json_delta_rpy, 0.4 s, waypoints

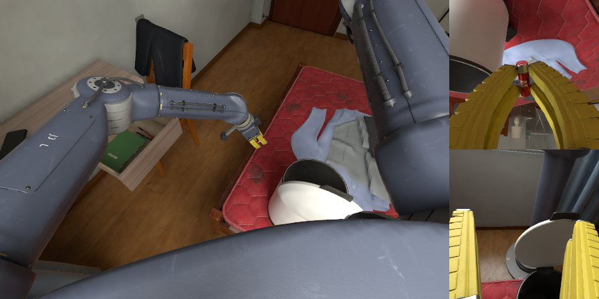R 183 -491 439, -60 76 -23, 79 62 -1, 110. L 512 -275 183, -5 -50 -87, 100 4 -8, 12. Camera 88 -18 848, 53 -14 -84, -26 -97 0

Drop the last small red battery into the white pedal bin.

{"right": {"position": {"x": -0.1, "y": 0.0, "z": 0.0}}, "left": {"position": {"x": -119.1, "y": -98.6, "z": -3.8}, "rotation": {"roll": -5.1, "pitch": -4.3, "yaw": -8.2}, "grip": 0.09}}
